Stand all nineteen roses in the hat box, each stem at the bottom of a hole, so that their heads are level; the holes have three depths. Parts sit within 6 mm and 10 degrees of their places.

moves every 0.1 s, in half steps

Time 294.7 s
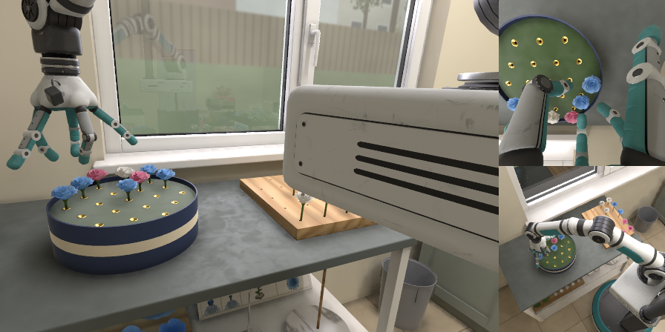C516 R416538388500600500415500552054t500465647i610464632m521529647r479529646l387463629e498427349

R593494514499518502500
R595496510500518500500i502499498
R593496509500518500500i502499498
R592498511500518500500i504499496
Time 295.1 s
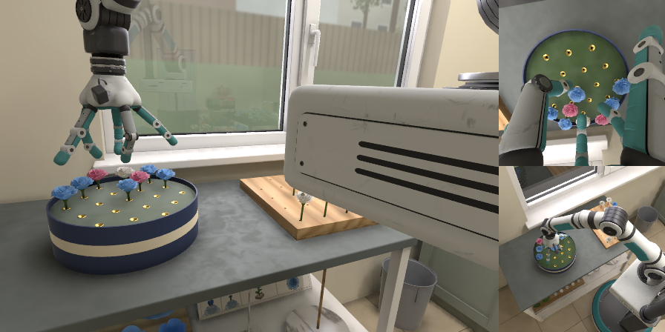C516 R436537391498600500423499563056t500464647i611464631m521529647r479529646l387463629e509415349

R590500514500518500500
R588500515500518500500i503499497
R588500515500516500500i502499498
R590498514500516500500i503499497
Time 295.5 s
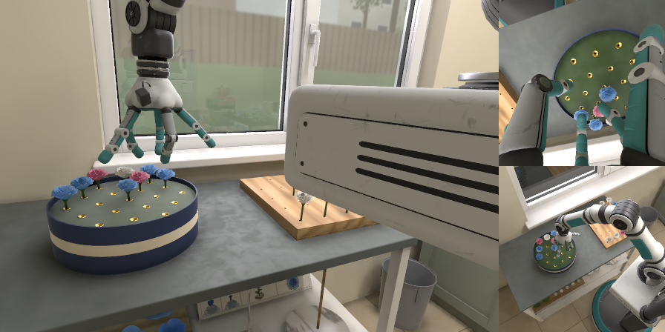C516 R455538394498600500432498573056t500464647i611464631m521529647r479529646l387463629e519407349

R595498515500518500500
R596498513500518500500
R594500512500518500500
R592500511500518500500
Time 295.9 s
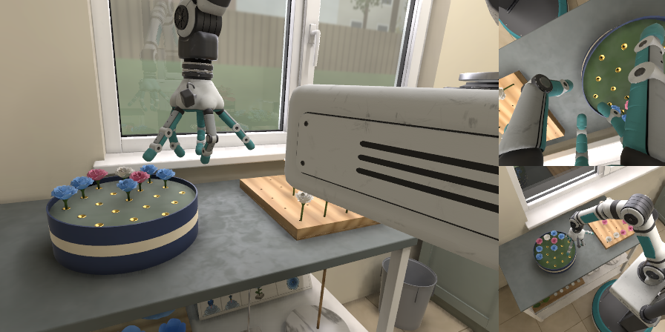C516 R476538397497600500442498582056t500464647i611464631m521529647r479529646l387463629e529401349

R593500514500518500500
R592500515500518500500
R595498515500518500500
R596498513500518500500
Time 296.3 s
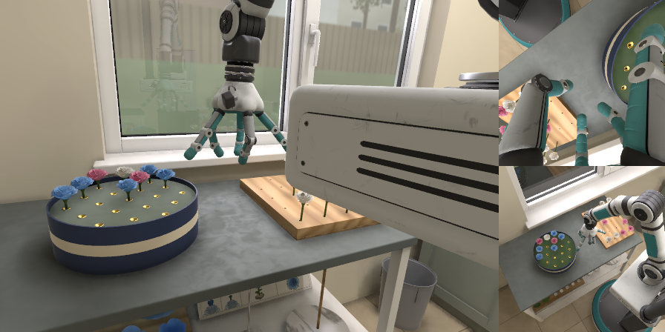C516 R496538401496600501454498589056t500464647i611464631m521529647r479529646l387463629e539397349

R595500515500518500500
R592502515500518500500
R592502515500518500500
R592500515500518500500
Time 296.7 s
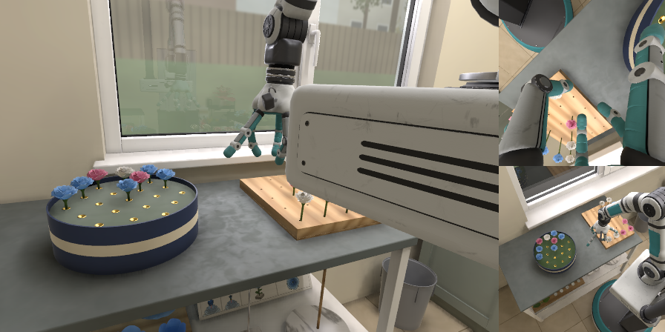C516 R516539404495600501467498594056t500464647i611464631m521529647r479529646l387463629e548395349

R590504514500518500500
R588512515500516500500
R567532509501512498500
R537554505501508498500
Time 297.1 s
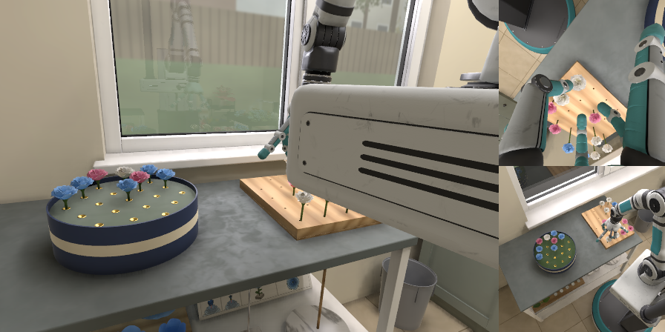C516 R534542407495600501479497598056t500464647i611464631m521529647r479529646l387463629e554395352

R513562501
R503560502
R498552499
R497544498
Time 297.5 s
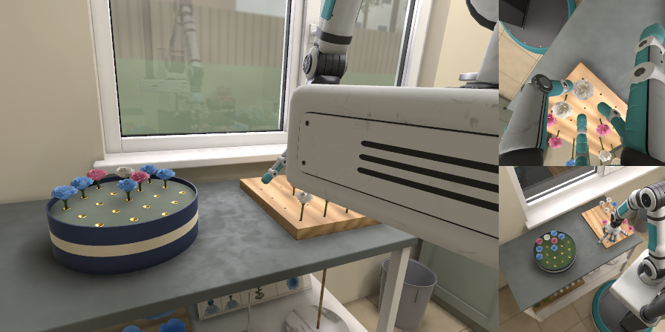C516 R535556408495600501480498598056t500464647i611464631m521529647r479529646l387463629e551402364

R498532499
R500522500
R500512500
R501504498
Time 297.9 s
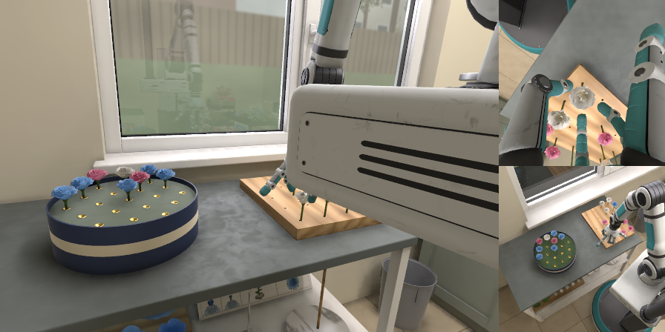C516 R535561408495600502480497598056t500464647i611464631m521529647r479529646l387463629e549405368

R501500498
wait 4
R501500498
hold
hold
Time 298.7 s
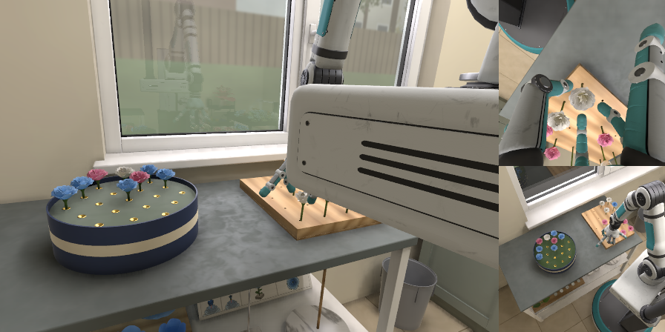C516 R535562408495600502480497598056t500464647i611464631m521529647r479529646l387463629e549405368

R501498498
hold
Rt500502500i502499498m498498500r501499500
Rt500505500m496495500r503496500
Rt500509500m494492500r505493500
Rt500510500r506492500
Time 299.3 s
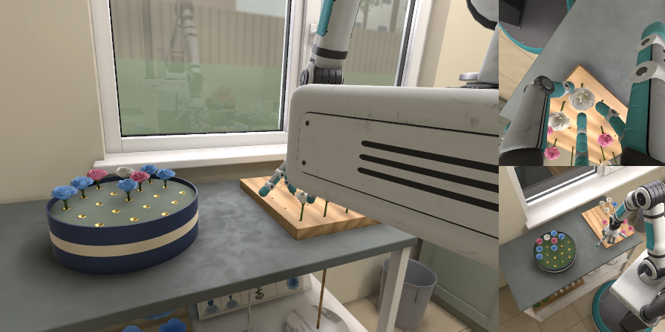C516 R535562408495600502480497598046t500469647i612463630m518525647r481526646l387463629e549405368

Rt500505500m497495499r503496500
Rt500502500m499498499r503496500
Rt500503498m498497498r501498499l501500501
Rt500507497i497501503m496495498r503496498l505502504
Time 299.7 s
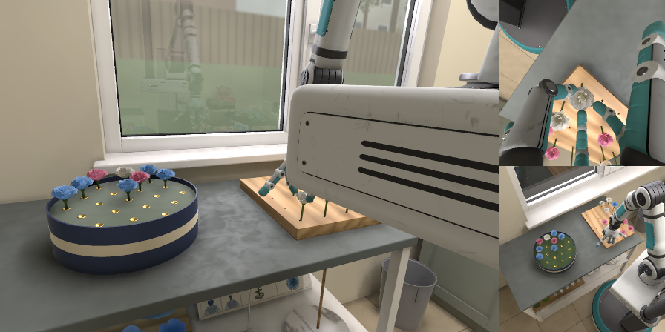C516 R535562408495600502480497598038t500473647i613463629m516522647r484522647l388463629e549405368

Ri493502506m496495497r503496497l506502505
Rt500507497i492503507m496494498l506502505
Ri493502506l506502505
Ri494502505m496495498l506502505
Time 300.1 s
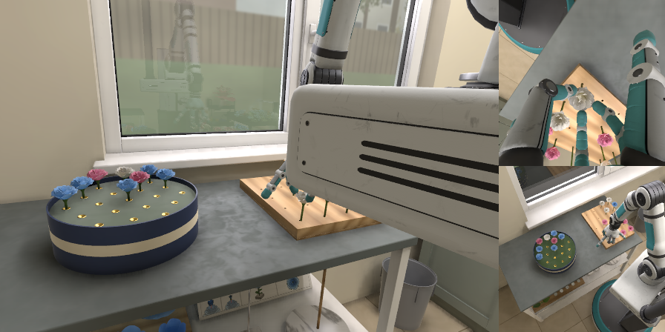C516 R535562408495600502480497598037t500473646i605466636m516522647r484522646l395466635e549405368

Ri494502505l506502504
R501496498i496501503l506502504
R503488499l506502504
R503478499r503495498l507502504
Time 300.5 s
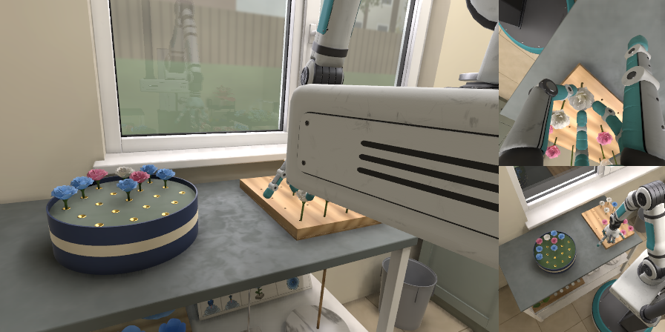C516 R535560408495600502480497598038t500474646i600467640m515522647r484522646l402468640e550405368

R503466499l507502504
R503454499l507502504
R502444497
R498436496
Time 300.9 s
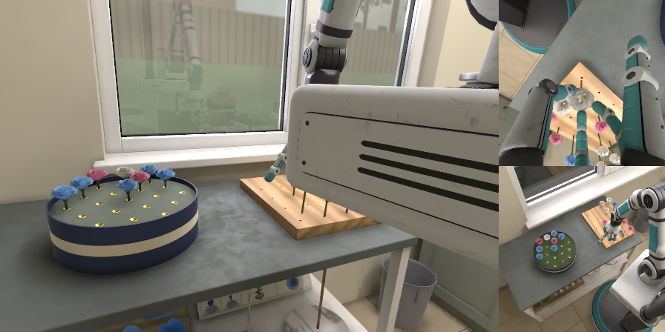C516 R535549408495600502480497598038t500474646i600467640m515522647r483522646l409470645e552399360

R479434496500502500500
R453440499500504500500
R429460500498506499500
R416478499498506499500
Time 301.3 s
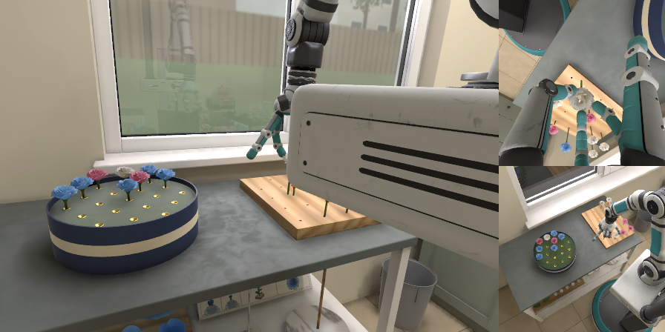C516 R523539407496600502483498599037t500474646i600467640m515522647r483522646l410470645e551394350

R407486501498506499500
R407486501498506499500
R409486502499506502500
R410486500499506502500
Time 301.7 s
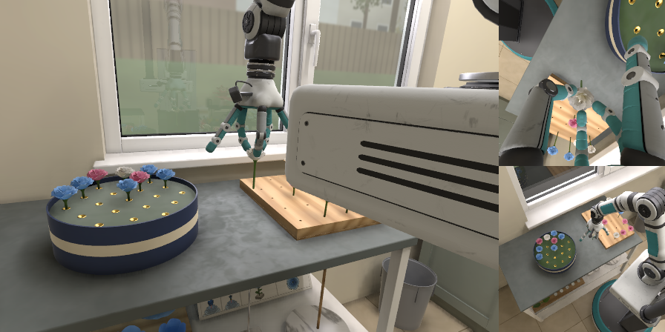C516 R502536408497600501488498599037t500474646i600467640m515522647r483522646l410470645e543397351

R410486500500506500500
R410486500500506500500
R410486500499506502500
R410488500499506502500
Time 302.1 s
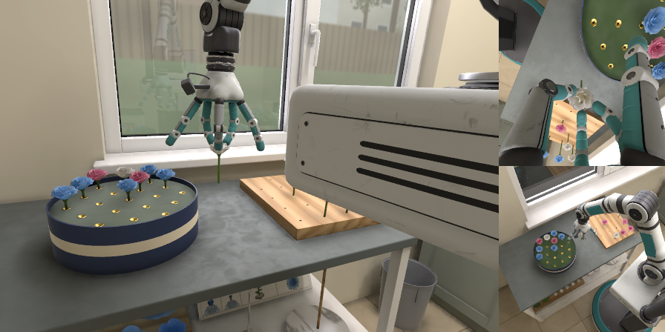C516 R481533408498600501493499600037t500474646i600467640m515522647r483522646l410470645e534400352

R410488500500506500500
R409488502500504500500
R407488501500506500500
R408486499499506502500
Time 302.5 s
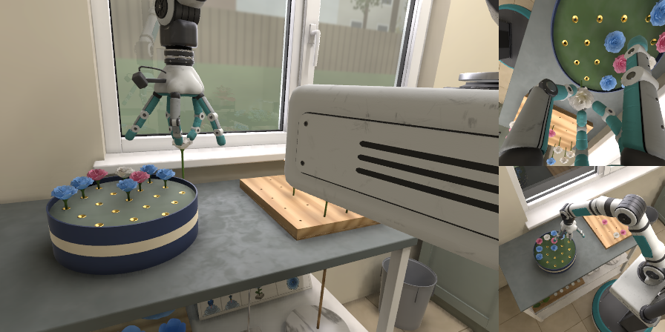C516 R460531408499600501498499600037t500474646i600467640m515522647r483522646l410470645e524406353

R408486499499506502500
R408488499500506500500
R410488500500506500500m497494497r504496498l501501500
R412488501500506500500
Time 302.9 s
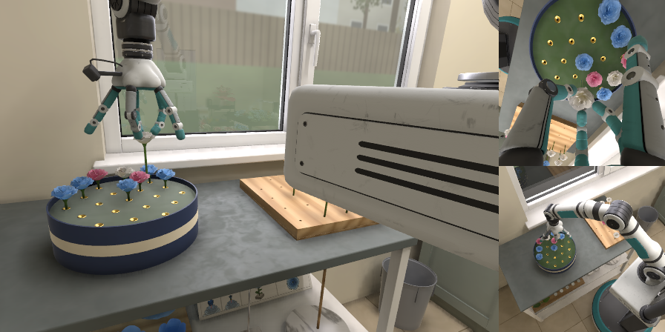C516 R440529408500600500502500600037t500474646i600467640m515522647r484522646l411471645e513415355

R413490502500506500500
R419496501499506502500
R439516499499504502500
R462536500
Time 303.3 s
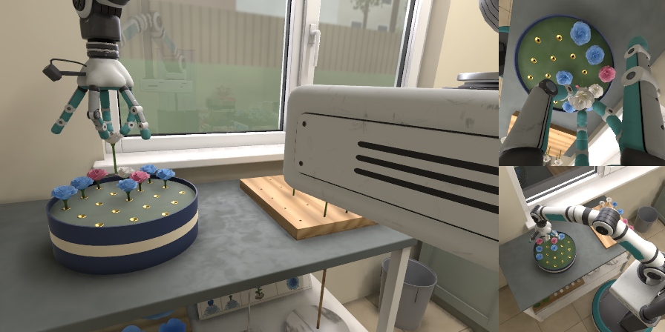C516 R424531408501600500506500600037t500474646i600467640m516521647r484522646l411471645e503426356

R483544501
R497540501
R504530498
R504520498
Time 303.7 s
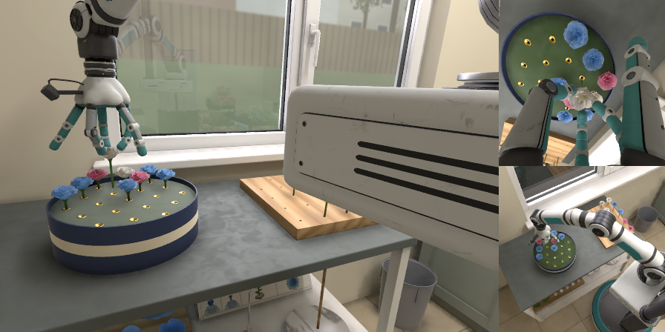C516 R422539408500600500506500600037t500474646i600467640m516521647r484522646l411471645e500432358

R504510498
hold
hold
hold
Ri499501500m496495498r502495498
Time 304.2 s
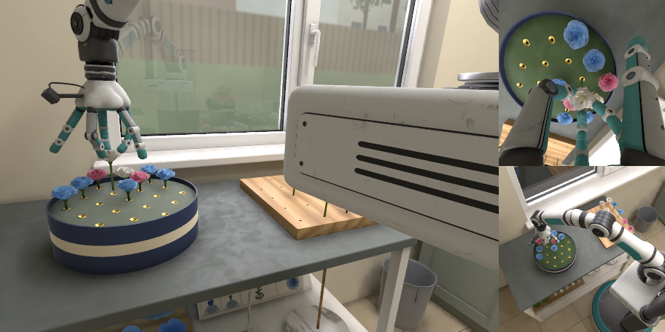C516 R422540408500600500506500600037t500474646i600467640m516521647r484522646l411471645e500433358

hold
hold
R504496500i495501503
Ri493502504
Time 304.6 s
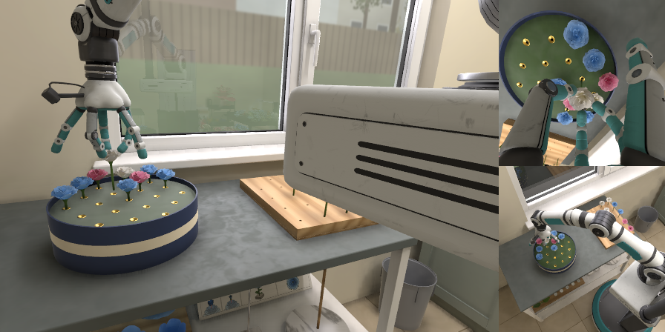C516 R422540408500600500506500600037t500474646i597468641m515522647r483522646l411471645e500432358

R504498500500502500500
R503498499
hold
R501498498i498501501r503496498
R500500500501500503500
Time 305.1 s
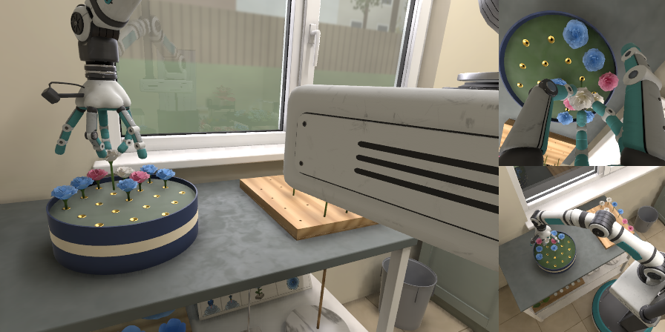C516 R422540408500600500507500600037t500474646i592470644m515522647r483522646l411471645e500433358

R500504500
R503508499
R503510499499500502500
R503508499
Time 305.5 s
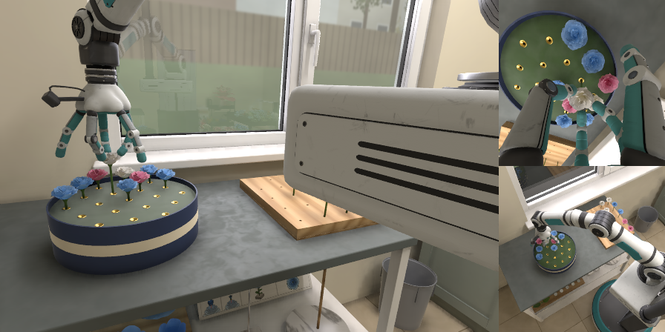C516 R422542408499600500507500600037t500474646i591471645m515522647r484522646l411471645e500433358

R503508499
R503510499
R503510499
R503508499
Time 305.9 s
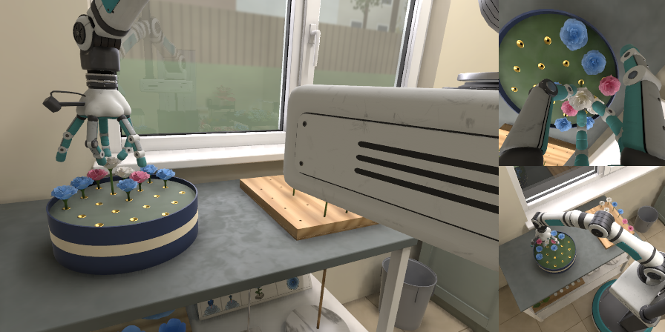C516 R422545408498600499507501600037t500474646i591471645m515522647r484522646l411471645e499435359

R503508499
R503510499
R503510499
R503508499
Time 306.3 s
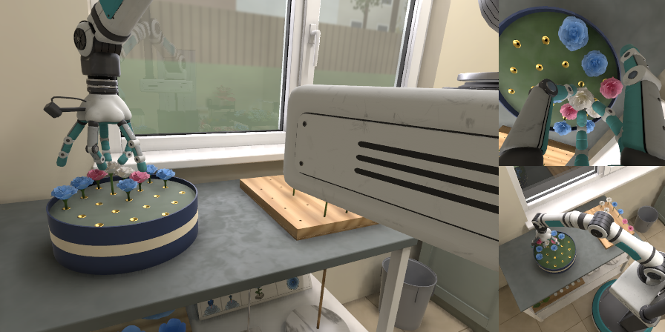C516 R422547408498600499507501600037t500474646i591471645m515522647r484522646l411471645e498436359

R503508499
R503508499
R503510499
R503510499
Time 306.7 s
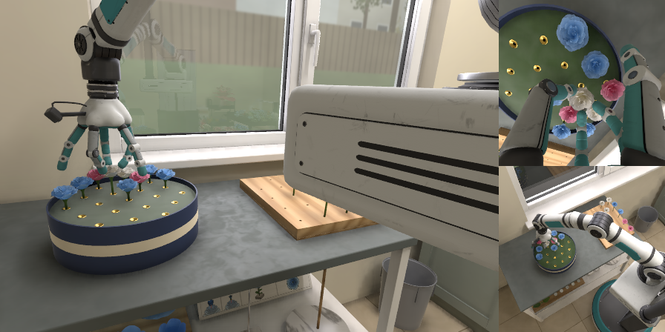C516 R422550408498600499507501600037t500474646i591471645m515522647r484522646l411471645e498437359

R504510500
R504508500
R504508498
R504508498
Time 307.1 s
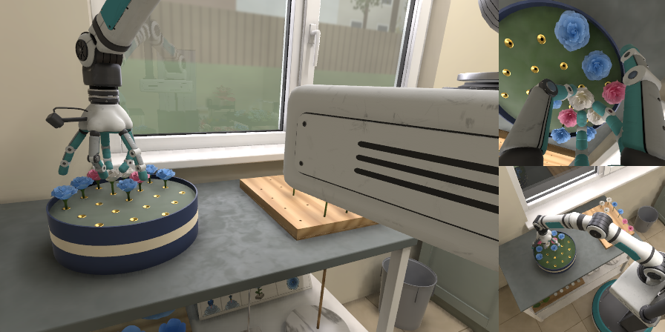C516 R422552408498600499507501600037t500474646i591471645m515522647r484522646l411471645e497438360

R503508499i498500500m497494497
R504508500
R503506499
R503504499
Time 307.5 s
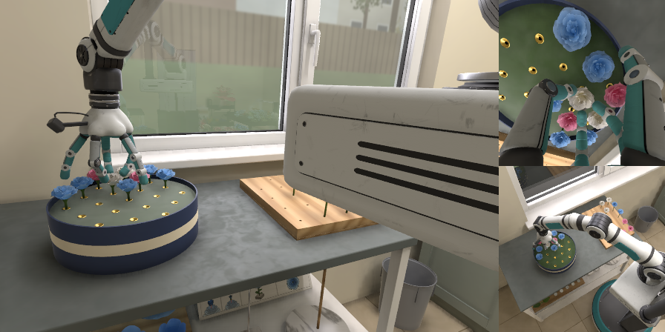C516 R422554408498600499507501600037t500474646i588471645m516522647r484522646l411471645e497440360

hold
R502500501
R503502499
R506504499
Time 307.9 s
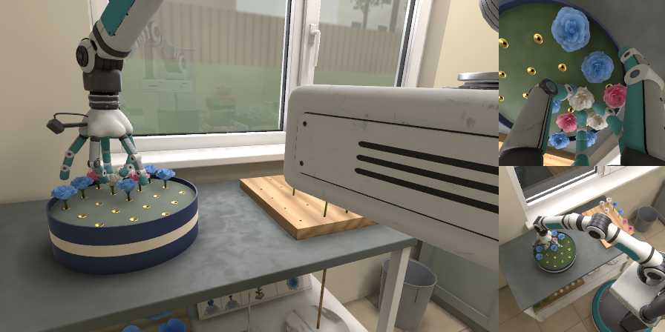C516 R422555408498600500507501600037t500474646i588471645m516521646r484522646l411471645e497440360

R503498499
hold
hold
hold
hold
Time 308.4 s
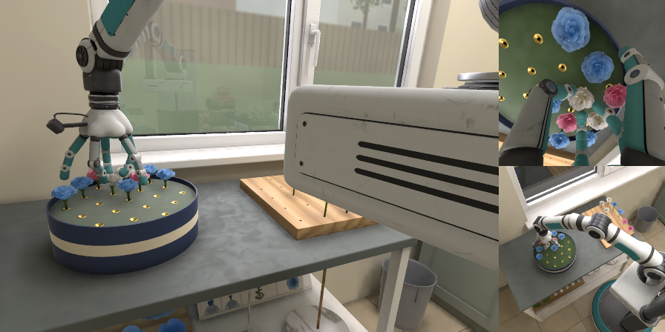C516 R422555408498600499507501600037t500473646i588471645m516521646r484522646l411471645e497440360

hold
Rt500505498m498496499r502497499
R506498499t500502499m499498499r501499499
Rt500499500m500500499r500501500
R503498499m500501500
Rt500499500m501501500r499501500
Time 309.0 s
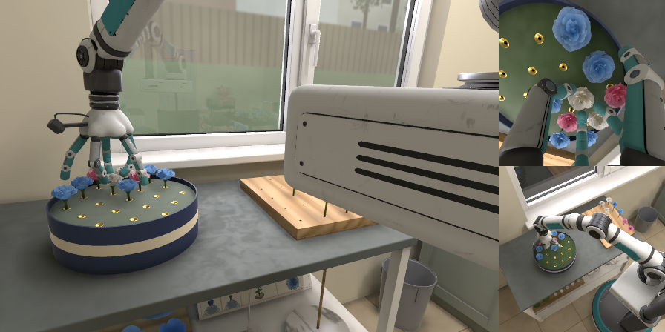C516 R422555408498600500507501600040t500472647i588471645m516523646r483523646l411471645e497440360

Rt500499500
Rt500497500i503499499m502503500r498502500l497499499
hold
Ri510497495l491497495
Rt500499500i515496491l487496492
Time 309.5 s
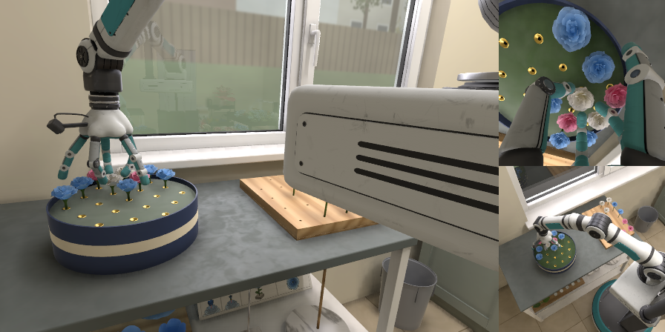C516 R422555408498600499507501600046t500469647i595469642m518525647r482525646l406469642e497440360

Rt500499500i515495490l487496492
Ri513496490l488496491
Ri509497493l490497492
Ri506498495r500501501l493497494
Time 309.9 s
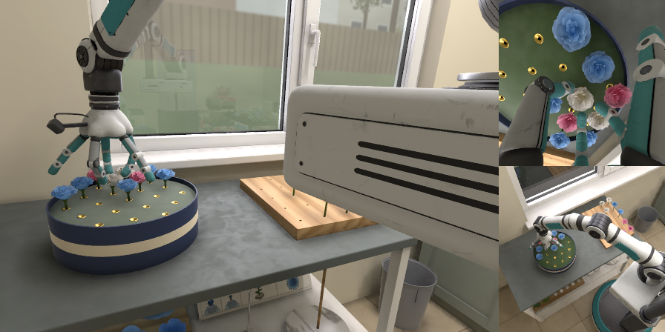C516 R422555408498600499507501600047t500468647i611464631m518525647r481525646l391465632e497440360

Rl495498496
Ri501500499
R503490499
R503480499
R504468498
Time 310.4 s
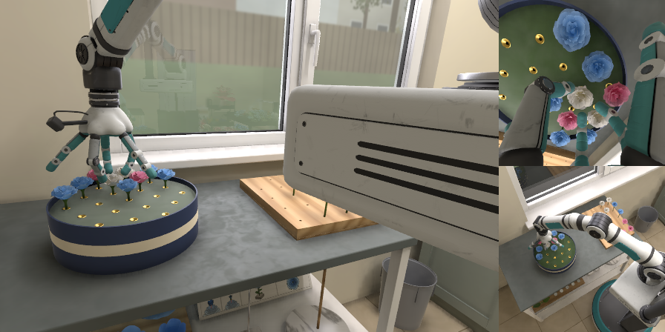C516 R422553408498600500507501600047t500468647i612464629m518525647r481526647l387463629e497439360

R504458498
R504446500
R510442504t500499500m501501500r499501500
R530448512t500496500m503504500r498503500
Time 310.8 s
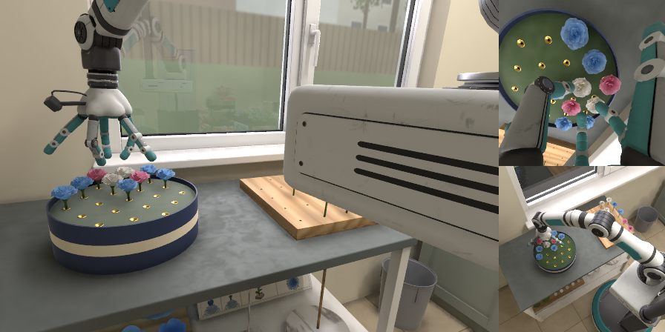C516 R423542408498600500507500600048t500468647i612464629m519526647r481526647l387463629e500433358

R554460522
R576476529
R588492529
R592502530
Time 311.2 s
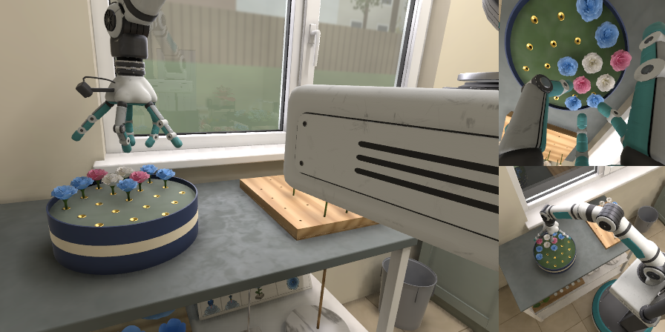C516 R437537414498600500506501600055t500464647i612464629m521529647r479529647l387463629e509423360

R591502531503500499500
R590500530
R591496529
R592496530
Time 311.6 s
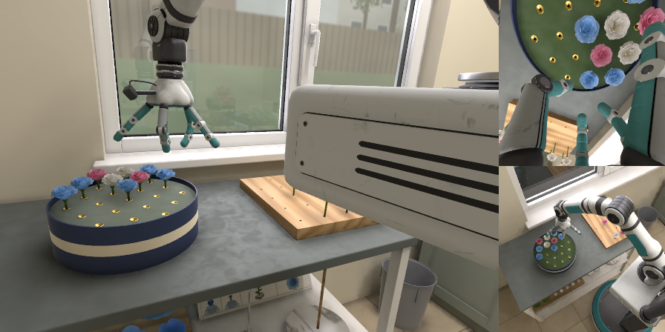C516 R457538421498600501506499600056t500464647i612464629m521529647r479529647l387463629e518416362

R593498528
R592500530
R591500531
R593500532
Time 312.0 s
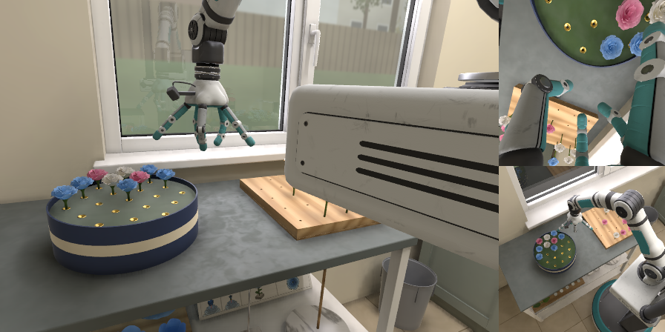C516 R477538427498600501506499600056t500464647i612464629m521529647r479529647l387463629e527411364

R594498531502500501500
R592500530
R591502531501500498500
R590502533
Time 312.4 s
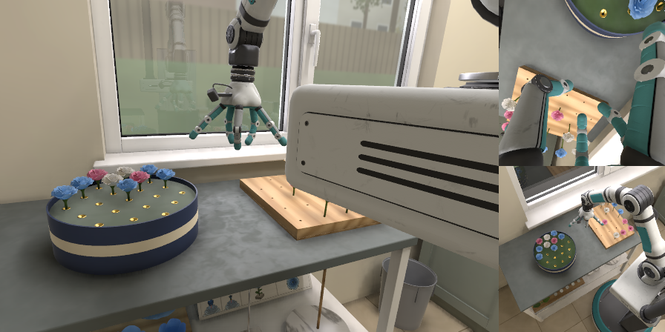C516 R497538435497600501506499600056t500464647i612464629m521529647r479529647l387463629e536408367

R591498531
R591496531
R591498531502500501500
R591502529
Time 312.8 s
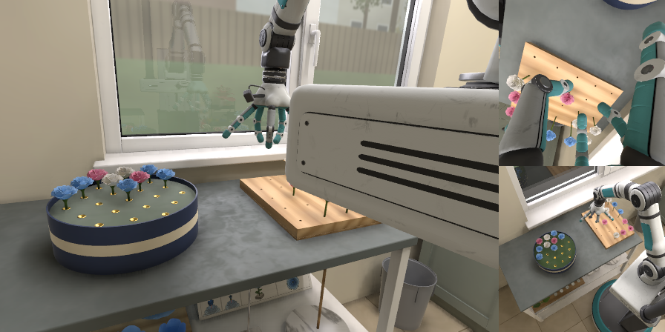C516 R517538442497600502506498600056t500464647i612464629m521529647r479529647l387463629e545407370

R591504529
R581518529501500498500
R567538528
R540560518
